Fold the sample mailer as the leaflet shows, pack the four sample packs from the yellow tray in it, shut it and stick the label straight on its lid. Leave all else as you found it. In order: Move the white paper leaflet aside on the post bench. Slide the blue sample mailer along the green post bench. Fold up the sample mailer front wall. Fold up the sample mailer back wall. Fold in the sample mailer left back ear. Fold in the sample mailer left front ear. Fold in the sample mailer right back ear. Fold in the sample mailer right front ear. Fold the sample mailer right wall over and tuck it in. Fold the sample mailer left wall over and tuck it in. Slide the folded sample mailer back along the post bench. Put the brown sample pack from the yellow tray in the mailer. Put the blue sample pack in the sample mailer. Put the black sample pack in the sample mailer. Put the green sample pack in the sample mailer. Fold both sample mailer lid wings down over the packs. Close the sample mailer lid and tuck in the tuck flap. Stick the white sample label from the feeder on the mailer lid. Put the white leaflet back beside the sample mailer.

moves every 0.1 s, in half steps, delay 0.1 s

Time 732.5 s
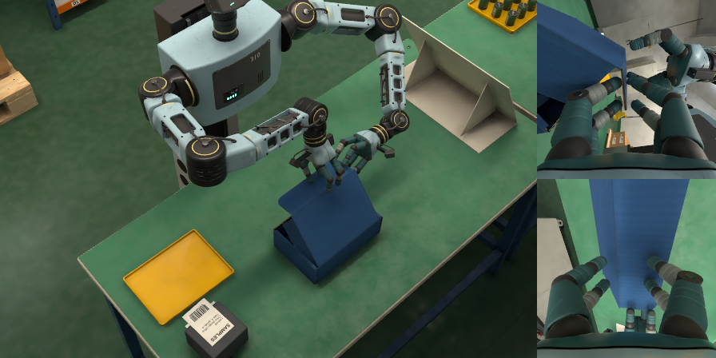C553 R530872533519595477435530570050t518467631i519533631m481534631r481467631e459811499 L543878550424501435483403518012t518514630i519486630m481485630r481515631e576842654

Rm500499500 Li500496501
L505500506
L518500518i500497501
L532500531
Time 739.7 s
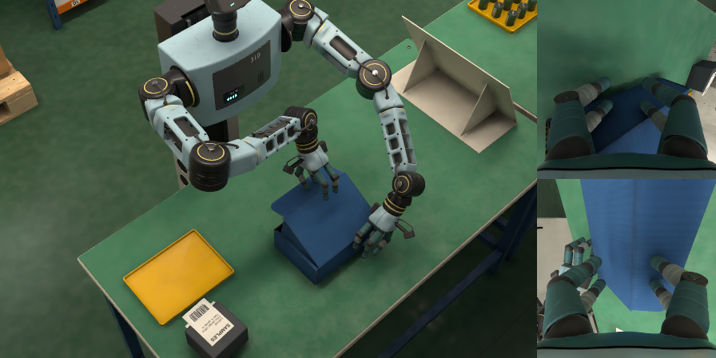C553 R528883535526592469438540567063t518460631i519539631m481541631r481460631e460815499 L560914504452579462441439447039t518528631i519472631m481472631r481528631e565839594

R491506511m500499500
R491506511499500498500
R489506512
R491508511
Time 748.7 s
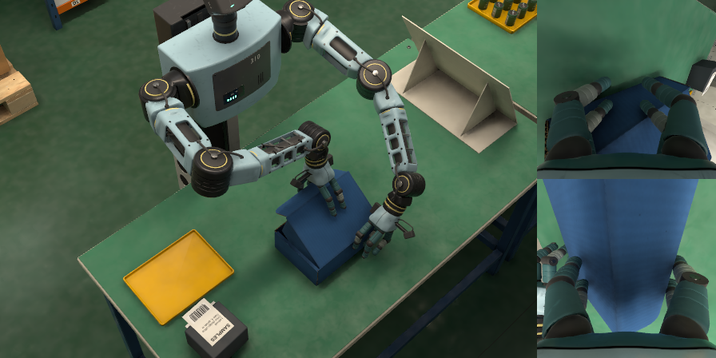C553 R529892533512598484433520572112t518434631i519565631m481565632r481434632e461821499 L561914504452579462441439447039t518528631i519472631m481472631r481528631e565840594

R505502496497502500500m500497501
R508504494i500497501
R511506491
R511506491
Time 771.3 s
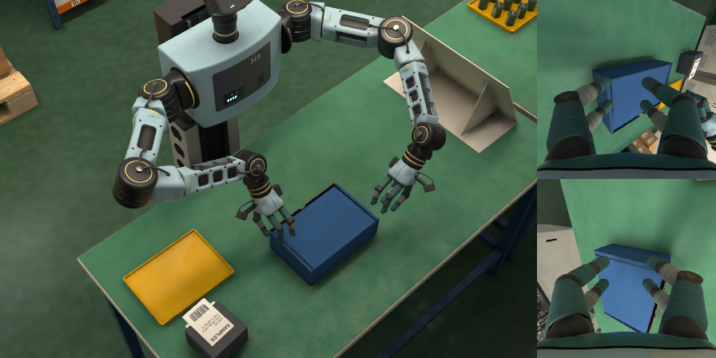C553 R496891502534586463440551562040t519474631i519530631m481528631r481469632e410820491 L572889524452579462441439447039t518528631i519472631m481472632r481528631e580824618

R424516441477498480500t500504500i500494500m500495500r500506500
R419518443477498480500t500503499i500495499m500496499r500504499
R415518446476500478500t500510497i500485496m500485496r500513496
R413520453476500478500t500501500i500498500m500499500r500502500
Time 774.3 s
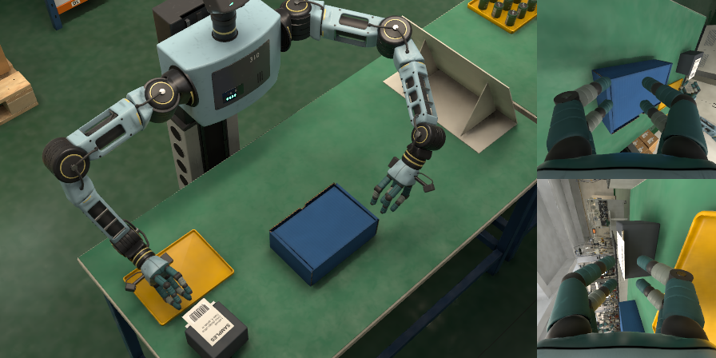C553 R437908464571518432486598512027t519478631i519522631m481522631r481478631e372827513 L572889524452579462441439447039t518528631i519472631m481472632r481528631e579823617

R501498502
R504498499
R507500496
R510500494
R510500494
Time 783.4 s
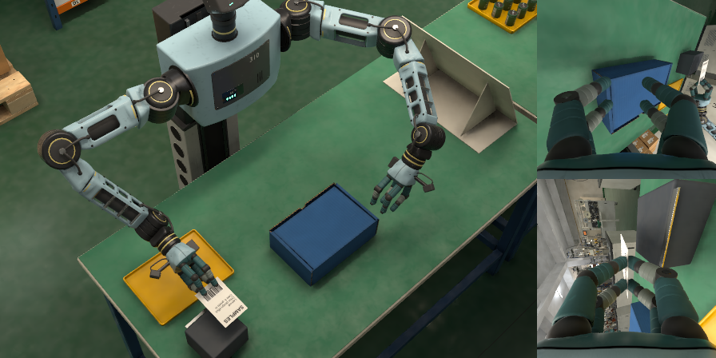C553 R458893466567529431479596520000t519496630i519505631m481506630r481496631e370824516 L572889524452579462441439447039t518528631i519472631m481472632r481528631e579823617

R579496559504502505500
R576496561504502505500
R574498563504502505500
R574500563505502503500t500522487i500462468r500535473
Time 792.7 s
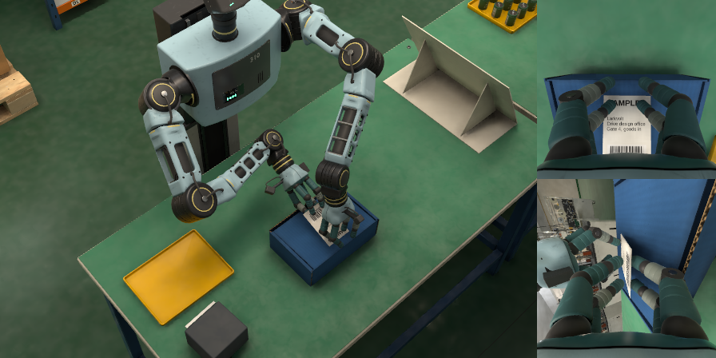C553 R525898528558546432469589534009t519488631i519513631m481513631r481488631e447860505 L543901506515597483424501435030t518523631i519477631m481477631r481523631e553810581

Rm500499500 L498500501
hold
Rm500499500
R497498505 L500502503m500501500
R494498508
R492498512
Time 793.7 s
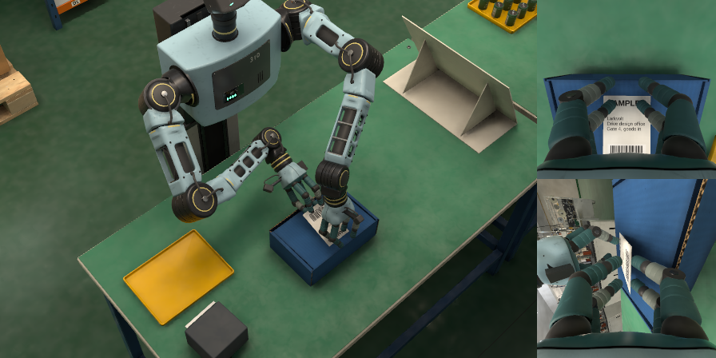C553 R523898530558546432469589534010t519487631i519513631m481513631r481487631e447860505 L543902506515597483424501435030t518523631i519477631m481477631r481523631e553810581

R484496521
R480494525 L500500503r500501501
R481492524
L498500501r500500499
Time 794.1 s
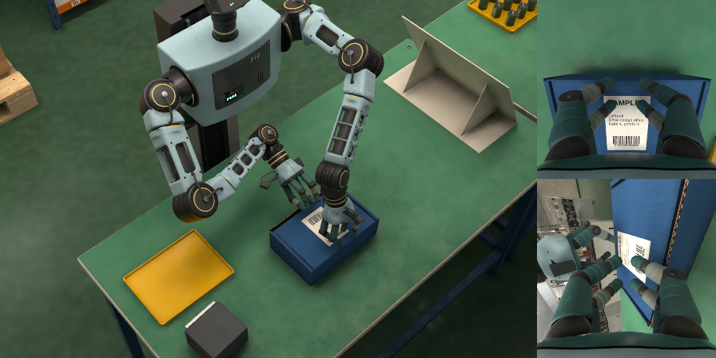C553 R520897533558546432469589534010t519487631i519513631m481513631r481487631e447862506 L543902506515597483424501435030t518523631i519477631m481477631r481523631e553810581

Lr500499500
hold
L501502502
hold
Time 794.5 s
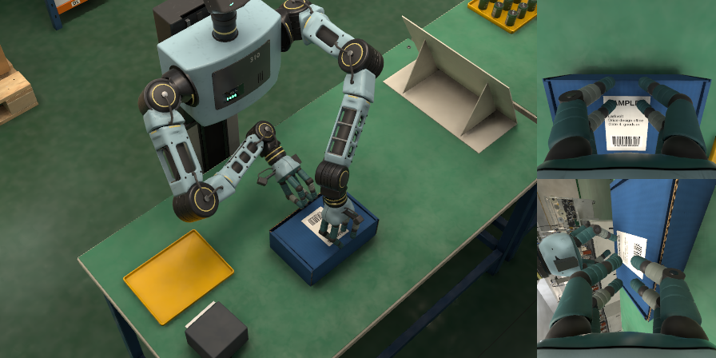C553 R519897535558546432469589534010t519487631i519513631m481513631r481487631e447862507 L543902506515597483424501435030t518523631i519477631m481477631r481523631e553810581

L500500503
hold
L498500501
L498502501
L498504501
L500506503
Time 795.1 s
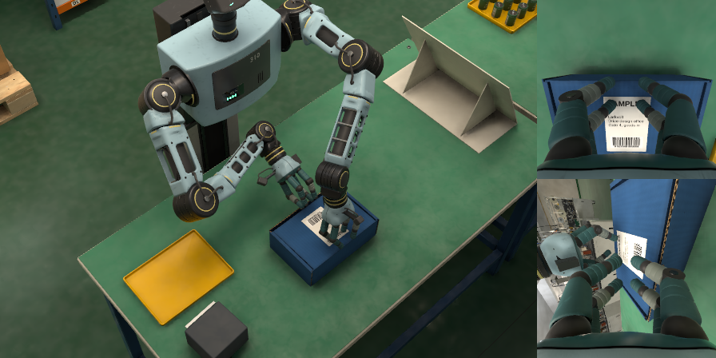C553 R519897535558546432469589534010t519487631i519513631m481513631r481487631e447862507 L543902506515597483424501435030t518523631i519477631m481477631r481522631e553810580

L500506503r500501500
hold
Lr500501500
hold
Lm500499501r500501500
hold
Lr500501500
hold
Lm500498501
hold
Lr500501501
R490498495t500490501i500510500m500510500r500490500 L498502504m500497501
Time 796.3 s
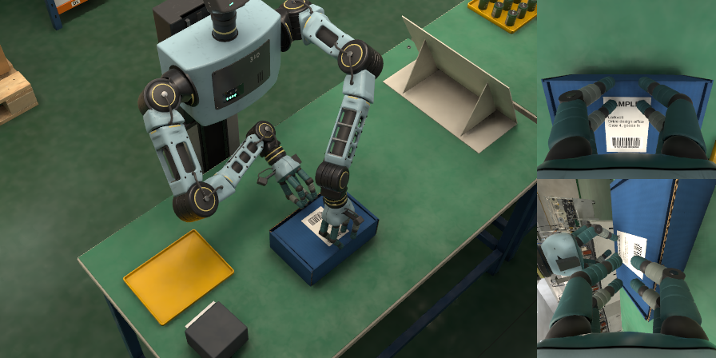C553 R519897535558546432469589534010t519487631i519513631m481513631r481487631e447862507 L543903506515597484424501435030t518523631i519477631m481478631r481523631e553811580

R477492483 L495498507
R464488470t500491500 L490494513501500502500
R458486460 L484492521507500505500
R454488450499500498500 L477492528509500508500
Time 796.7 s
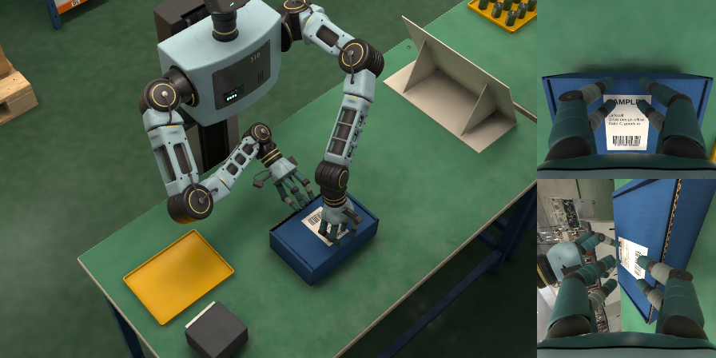C553 R515895530558546433469589534029t519477631i519523631m481522631r481477631e442860503 L542902508514598485424501435030t518523631i519477631m481476632r481524631e553810581

R451490437 L473494533511500509500m500501500r500499500
R449490425497500497500 L469496537512500511500
R448492418495500497500 L468496540512500511500
R447494416 L467496539513500512500
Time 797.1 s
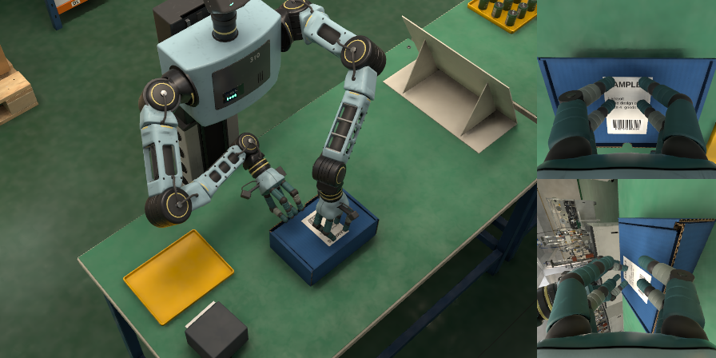C553 R507894518559544432470590533030t519477631i519523631m481523631r481477631e427853496 L537901514509599491424501435030t518523631i519477631m481476632r481523632e555809582

R446496415495502497500e402444481 L467498539513500512500
R443496417 L472500535512500511500
R441498422497502497500 L477502528509500508500
R438500424 L483502523507500505500
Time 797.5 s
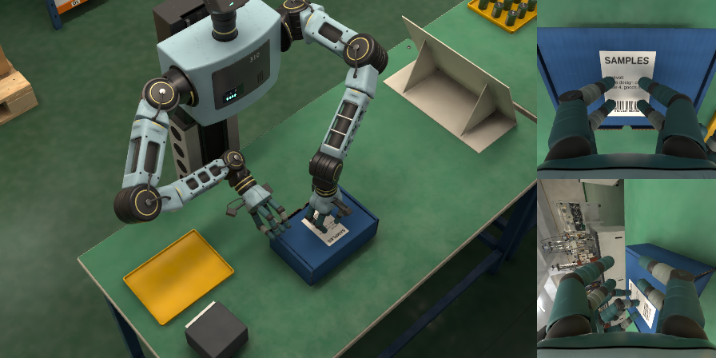C553 R497893504559542431472591531030t519477631i519523631m481523631r481477631e410843494 L532901519502600498424500435030t518523631i519477631m481476632r481523632e556808584

R436500425499500498500 L484502519505500503500
R434500425497500500500 L487504519505500503500
R433500428 L489506518
R435498427 L492508512503500503500
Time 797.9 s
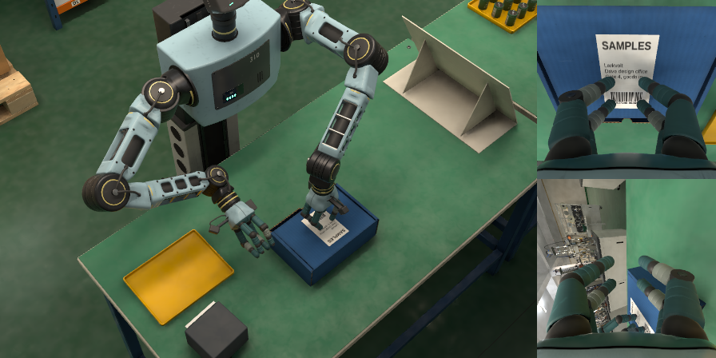C553 R486893490559541431472591530030t519477631i519523631m481523631r481477631e393835498 L529902522501600501424501435030t518523631i519477631m481476632r481523632e556809584

R435500427499500498500 L497508508
R445500439
R466500463
R485498486
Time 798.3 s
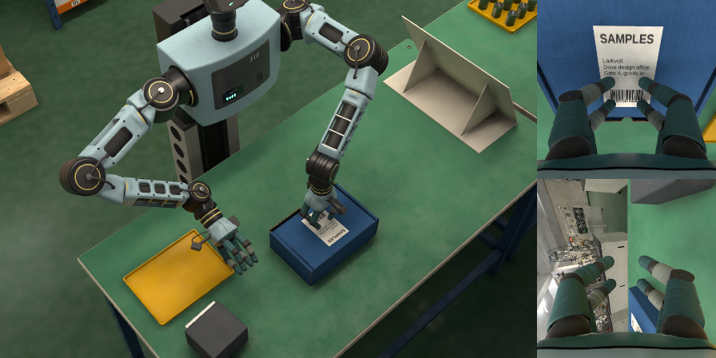C553 R477894479560540431473592530030t519477631i519523631m481523631r481477631e381830505 L529903523500600501424501435030t518523631i519477631m481476632r481523632e557809584

L501500502
hold
hold
hold
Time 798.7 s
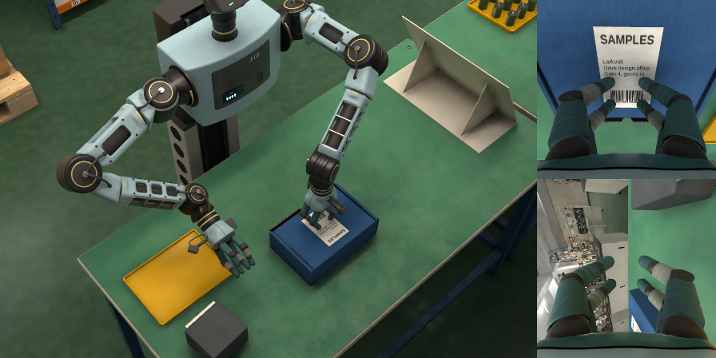C553 R476894479560540430473592530030t519477631i519523631m481523631r481477631e381829505 L529903523500600501424501435030t518523631i519477631m481476632r481523632e557810584

hold
R501498504
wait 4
L500502503
L500506503
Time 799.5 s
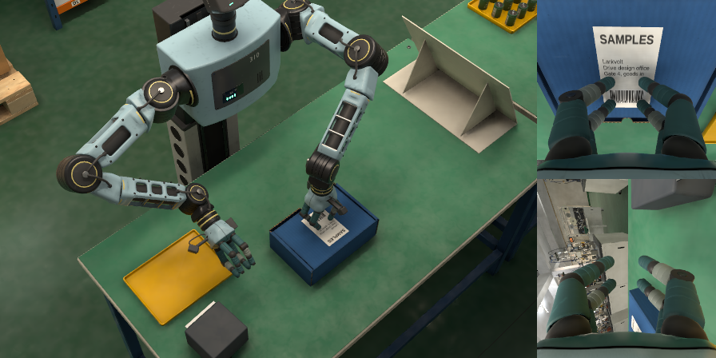C553 R477893479560540430473592530030t519477631i519523631m481523631r481477631e381830505 L529903523500600501424501435030t518523631i519477631m481476632r481523632e556810584

L500508503
L500510503
L500510503
L501512504m500501499
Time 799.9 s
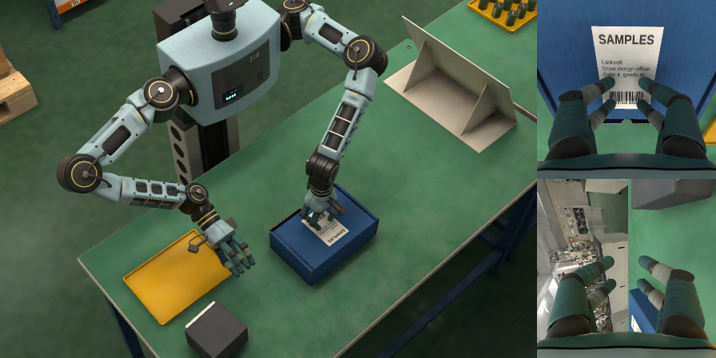C553 R476893479560540430473592530030t519477631i519523631m481523631r481477631e381829505 L529904523500600501424501435029t518523631i519477631m481476632r481523631e556810583

L501510504
L501508504
hold
hold
Lr500500499
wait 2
Li500499500
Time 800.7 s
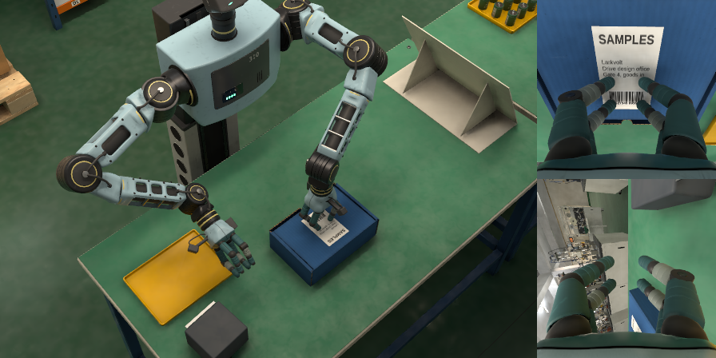C553 R476893479560540430473592530030t519477631i519523631m481523631r481477631e381830505 L529904523500600501424500435030t518523631i519477631m481477631r481523631e556810583

hold
Lt500501500r500500501
hold
hold
L500506503
L500504503i500499501
L500502503m500499501
L501500504
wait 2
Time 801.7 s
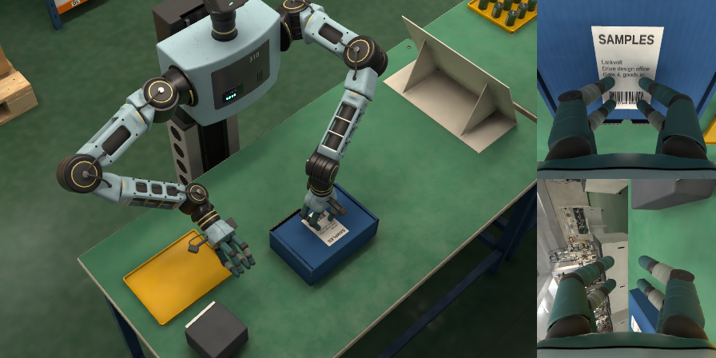C553 R477894479560540430473592530030t519477631i519523631m481523631r481477631e381830505 L529904523500600501424501435030t518523631i519477631m481477631r481523631e556810583

hold
Lm500500499
L501500502
Lt500499500
L503500500
L503502500i500498500
L503500500
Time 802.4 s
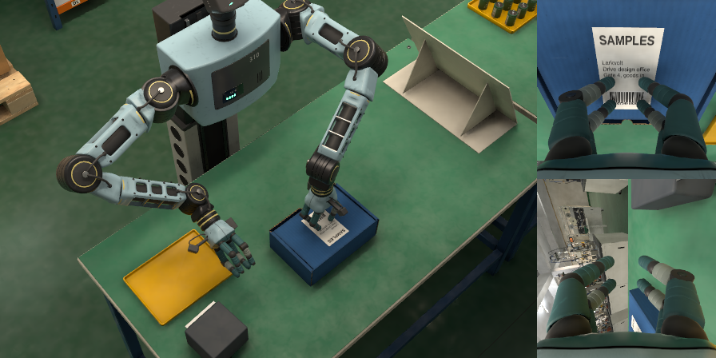C553 R477893479560540430473592530030t519477631i519523631m481523631r481477631e381830505 L529904522500600501424501435029t518523631i519477631m481477631r481523631e556810583

L503500500
L503500500t500501500
L503500500
hold
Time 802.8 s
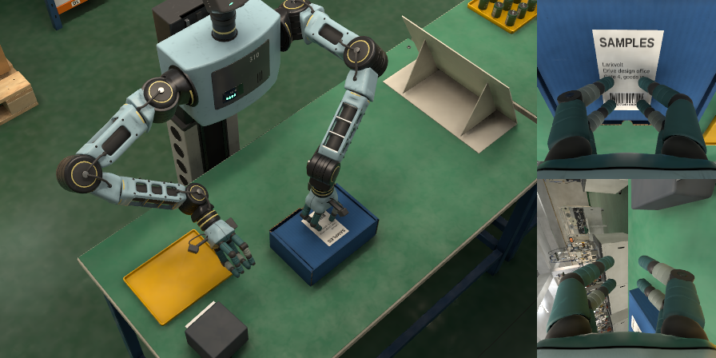C553 R477893479560540430473592530030t519477631i519523631m481523631r481477631e381830505 L529904522500600501424501435031t518523631i519476631m481477631r481523631e556811583

hold
Lr500500499
hold
Li500500501m500500501
hold
Lr500500501
Li500501500
L501500502
L503488503
L504474505
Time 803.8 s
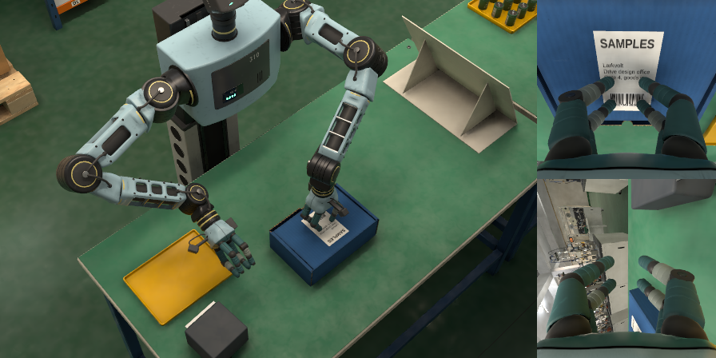C553 R477894479560540430473592530030t519477631i519523631m481523631r481477631e381830505 L530904522500600501424501435031t518523631i519477632m481477631r481523631e556810583

L509458508
L510450512
L515442514
L516436518
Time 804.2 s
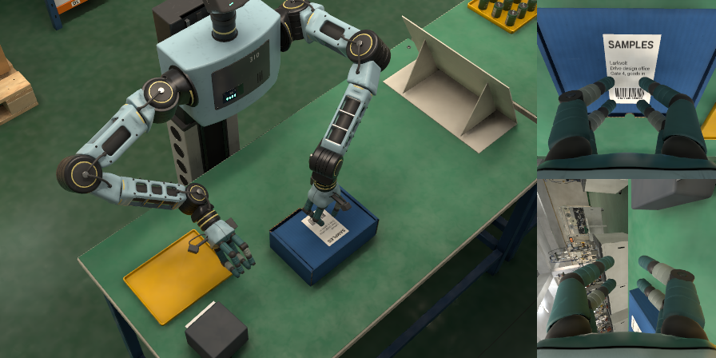C553 R477893479560540430473592530030t519477631i519523631m481523631r481477631e381830505 L531896523500600501424501435031t518523631i519477631m481477631r481523631e559806586

L518432518
L518436518
L513454515
hold
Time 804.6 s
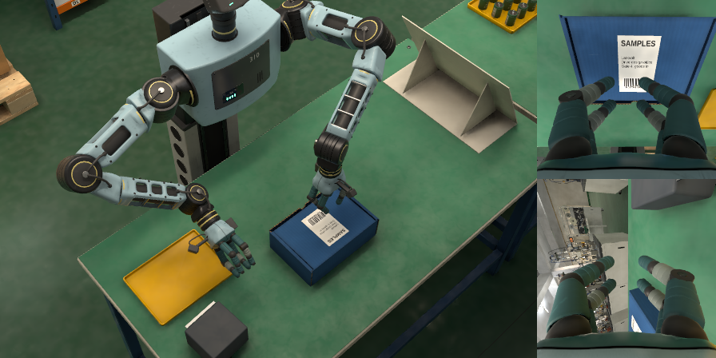C553 R477893479560540430473592530030t519477631i519523631m481523631r481477631e381830505 L534886526500600501424500435031t518523631i519477631m481477631r481523631e561800592

hold
hold
hold
hold
hold
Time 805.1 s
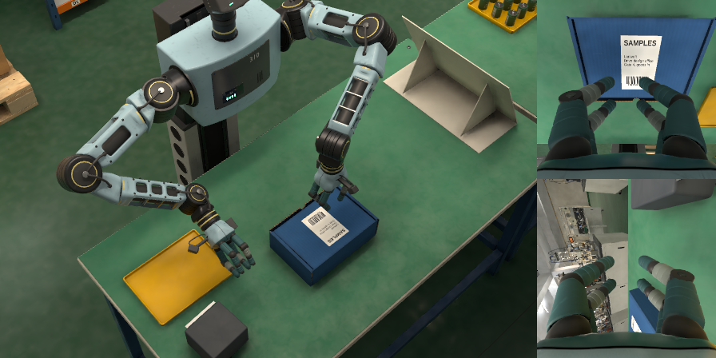C553 R477893479560540430473592530030t519477631i519523631m481523631r481477631e381830505 L534885526500600501424501435031t518523631i519477631m481477631r481523631e562800592

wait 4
L495500507500502506500
L488498508499504511500e518522511
L481496511498506523500e532540522
L480490514495506531500e548562535
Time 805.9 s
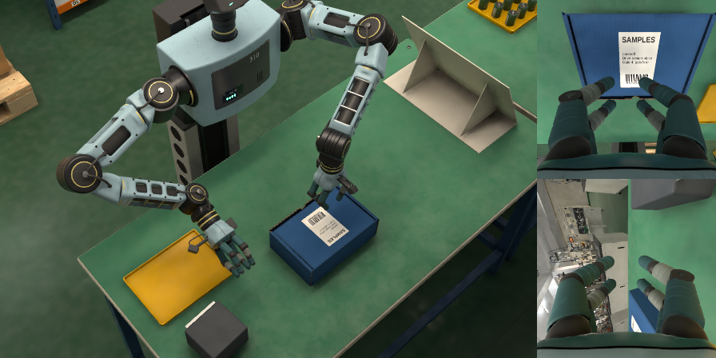C553 R476894479560540430473592530030t519477631i519523631m481523631r481477631e381830505 L532885527494600501423496436031t518523631i519477631m481477631r481523631e564802593

L488484520491506539500e560580554
L508478525489504543500e565596573
L539474533485502544500e563610596
Re505498496 L577474547481496540500e557616619
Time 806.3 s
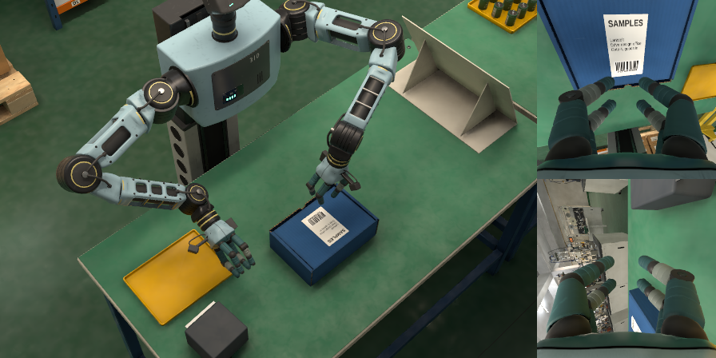C553 R477893479560540431473592530030t519477631i519523631m481523631r481477631e380830505 L532881530471596496425475439031t518524631i519477631m481477631r481523631e574817605

L619482569479490531500e547614647
L660490598480482520500e529600667
L694504634484476506500e510580684
L709506674494474490500e491550692
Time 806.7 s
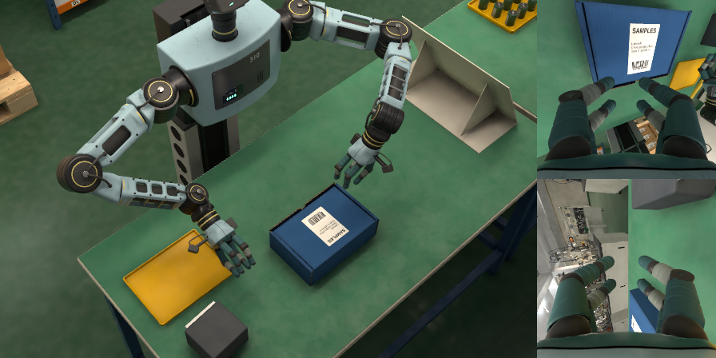C553 R477893479560540431473592530030t519477631i519523631m481523631r481477631e381829505 L555878543459589481435457438031t518524631i519477631m481477631r481523631e581834632

L712502708504474473500e475514690
L699486733516478460500e462478677
L675464742528486450500e454446655
L646434736540494445500e453418627
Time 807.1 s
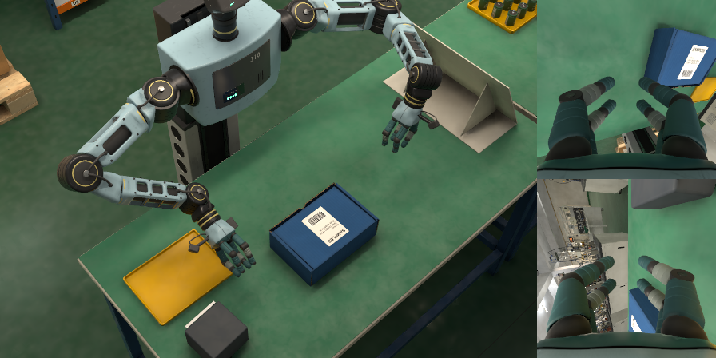C553 R477893479560540431473592530030t519477631i519523631m481523631r481477631e381829505 L590877580479596480437471427030t518524631i519477631m481477631r481523631e575833664

L616410714547502444500
L588392677552508447500e460396563
Re503498497 L563384638553512452500e466398537
L540390600551516459500e473404515
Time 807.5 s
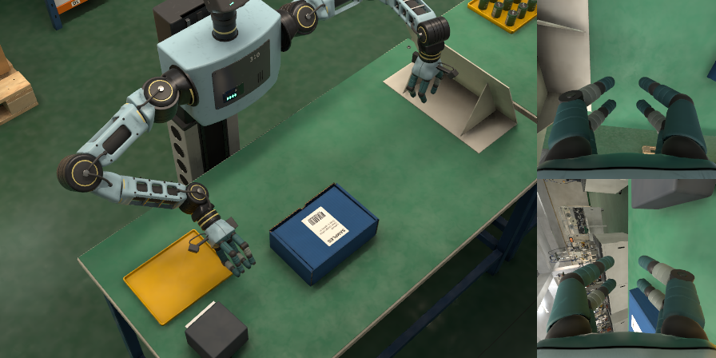C553 R477893479560540430473592530030t519477631i519523631m481523631r481477631e381829505 L608861613509599507433511427030t518524631i519477631m481477631r481523631e567815678

L525404566544516465500e480422501
L514420538533514474500
L505444522523510483500e492456494
L503472513513506491500
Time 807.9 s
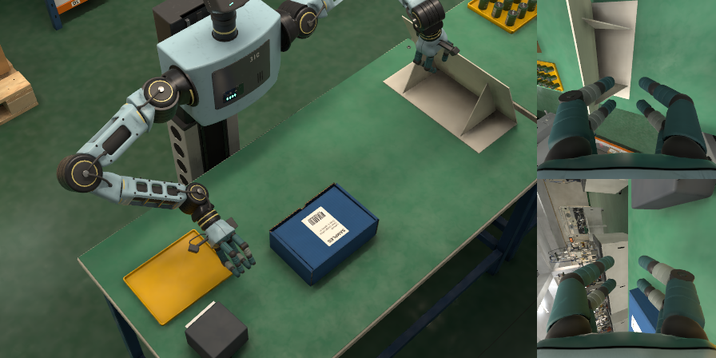C553 R477893479560540430473592530030t519477631i519523631m481523631r481477631e381830505 L612847622527593526431538438030t518524631i519477631m481477631r481523631e564804678

hold
hold
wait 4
L494498500
hold
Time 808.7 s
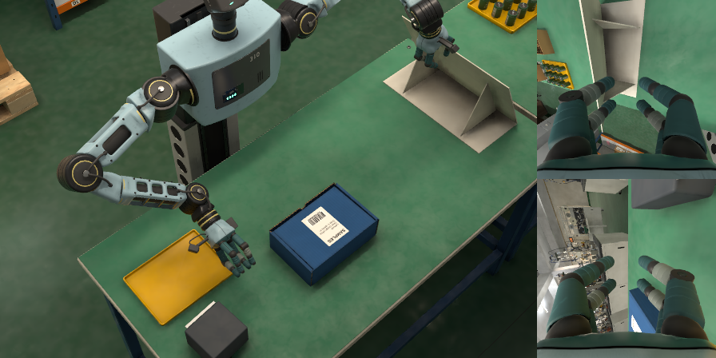C553 R477893479560540430473592530030t519477631i519523631m481523631r481477631e381829505 L613846623529591528431540440030t518524631i519477631m481477631r481523631e564802678

hold
hold
L515504521503500497500t500502501i500498500m500498500r500503500e488480502
L532510541506500495500t500511500i500489499m500489499r500511499e480470507
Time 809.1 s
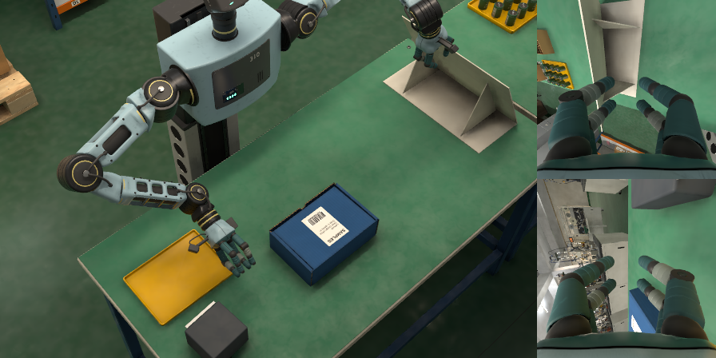C553 R477893479560540430473592530030t519477631i519523631m481523631r481477631e381829505 L612845623529591528431540440031t518524631i519477631m481477631r481523631e563801678

L546514560509500492500i500489500m500489500r500511500
L549514566509500489500
L549516566509498489500i500496500m500496500r500504500
L548518562509498489500
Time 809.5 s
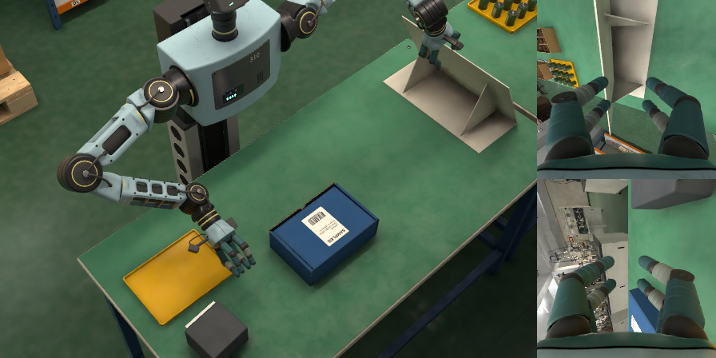C553 R477893479560540430473592530030t519477631i519523631m481523631r481477631e381830505 L620848632533589533433546442051t518534631i519467631m481467631r481533631e559797680

L543524553
L536530543
L531536534
L526538528
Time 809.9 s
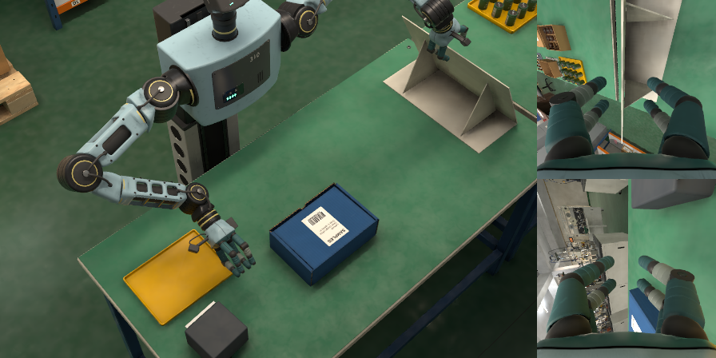C553 R477893479560540430473592530030t519477631i519523631m481523631r481477631e381830505 L628852641535586536435550443052t518534631i519466631m481466631r481534631e559797681

L517526517
hold
L500502503
hold
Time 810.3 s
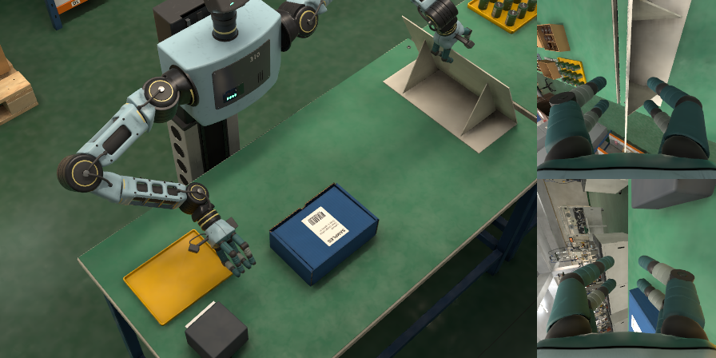C553 R477893479560540430473592530030t519477631i519523631m481523631r481477631e381830505 L631857644535586536435550443052t518534631i519466631m481466631r481534631e559798681

hold
L504516507
L510534515
L515548521
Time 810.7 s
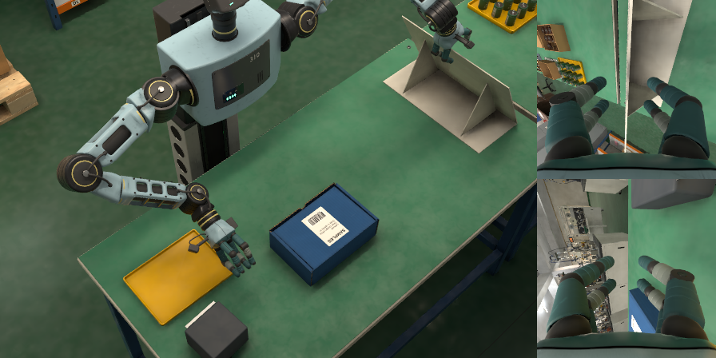C553 R477893479560540430473592530030t519477631i519523631m481523631r481477631e381830505 L631859644536586536435551443052t518534631i519466631m481466631r481534631e559798681

L518550521
L518552521
L517548520
L512534514
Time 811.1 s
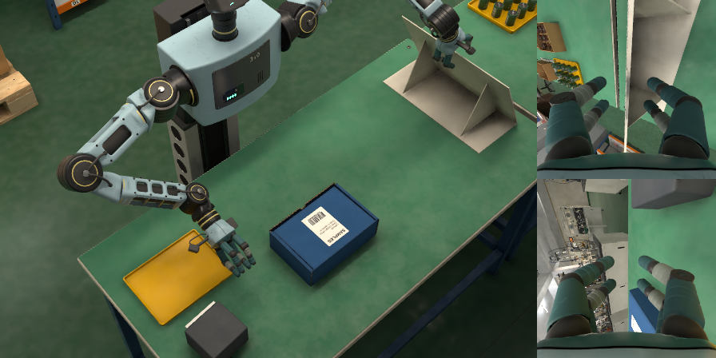C553 R477893479560540430473592530030t519477631i519523631m481523631r481477631e381830505 L635868648535586536435550443052t518534631i519466631m481466631r481534631e561801680

hold
hold
hold
hold
hold
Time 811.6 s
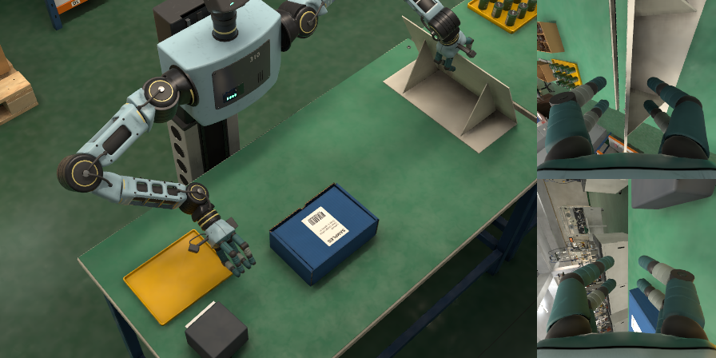C553 R477893479560540430473592530030t519477631i519523631m481523631r481477631e381830505 L636870649536586536435551443052t518534631i519466631m481466631r481534631e561802680

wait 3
Lt500495500i500505500m500505500r500495500
hold
L498498501t500495500i500505500m500505500r500495500
Lt500495500i500505500m500505500r500495500
Lt500495500i500505500m500505500r500495500
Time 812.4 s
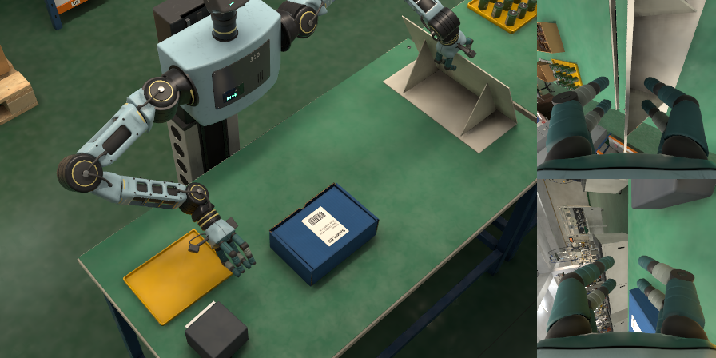C553 R477893479560540430473592530030t519477631i519523631m481523631r481477631e381830505 L636870649536586536435551443043t518530631i519470631m481471631r481530631e561802680

Lt500495500i500505500m500505500r500495500
Lt500495500i500506500m500506500r500494500
Lt500495500i500506500m500506500r500494500
Lt500495500i500506500m500506500r500494500
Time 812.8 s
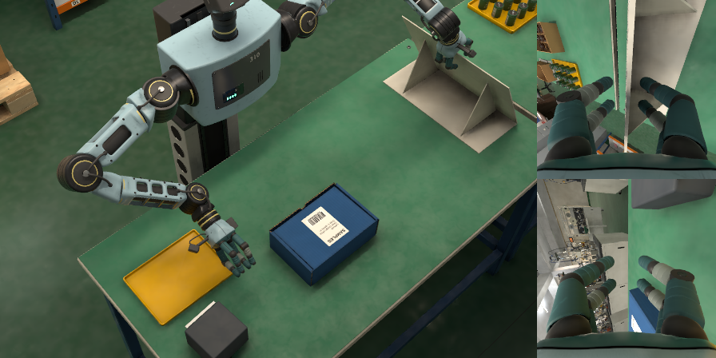C553 R477893479560540430473592530030t519477631i519523631m481523631r481477631e381830505 L636870649536586536435551443031t518523631i519476631m481476631r481524631e561802680

Lt500495500i500506500m500506500r500494500
Lt500495500i500506500m500506500r500494500
Lt500495500i500506500m500506500r500494500
Lt500495500i500506500m500506500r500494500
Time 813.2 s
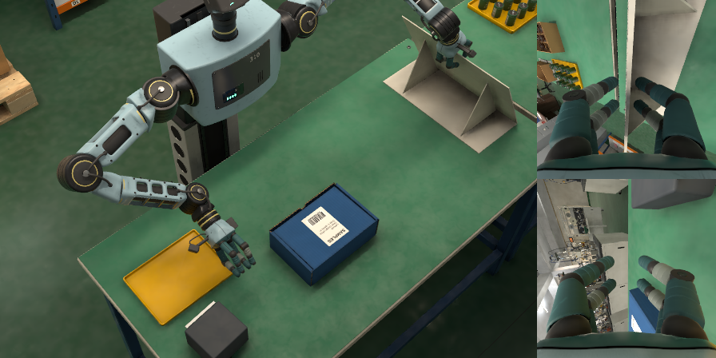C553 R477893479560540430473592530030t519477631i519523631m481523631r481477631e381830505 L636870649536586536435551443018t518517631i519483631m481483631r481517631e561802680

Lt500495500i500506500m500506500r500494500
Lt500495500i500506500m500506500r500494500
Lt500495500i500506500m500506500r500494500
Lt500495500i500506500m500506500r500494500
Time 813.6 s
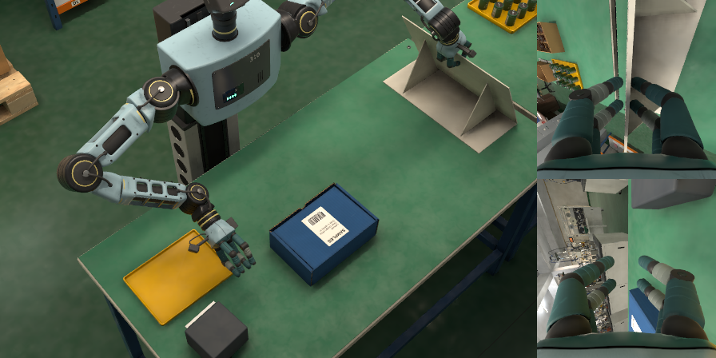C553 R477893479560540430473592530030t519477631i519523631m481523631r481477631e381830505 L636870649536586536435551443006t518511631i519490631m481490631r481510631e561802680

Lt500495500i500506500m500505500r500494500
Lt500499500i500502499m500502499r500497499
Lt500490495i500516491m500517491r500483491
Lt500481489i500529480m500530480r500470480
